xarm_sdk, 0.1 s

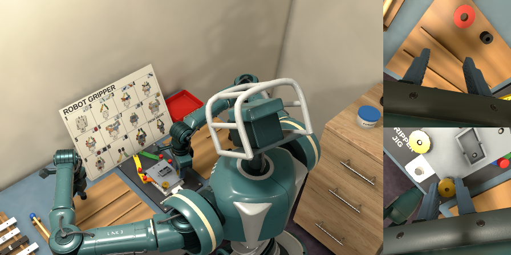R 364 -28 74, 0 0 -100, 94 -33 0, 24. L 479 337 108, 0 0 -100, 51 -86 0, 52. Base. Camera -429 694 1386, 51 -49 -71, -67 -74 3
right.set_servo_cartesian([363.5, -28.0, 74.2, -179.8, 0.2, 70.5])
right.set_gripper_position(187)
left.set_servo_cartesian([479.2, 337.1, 108.0, -179.8, 0.2, 30.6])
left.set_gripper_position(404)
base.move(0.0, 0.0, 0.0)

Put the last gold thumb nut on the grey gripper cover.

right.set_servo_cartesian([365.4, -27.8, 70.2, -180.2, 0.0, 70.0])
right.set_gripper_position(111)
left.set_servo_cartesian([479.2, 337.2, 108.0, -179.8, 0.2, 30.6])
base.move(0.0, 0.2, 0.0)
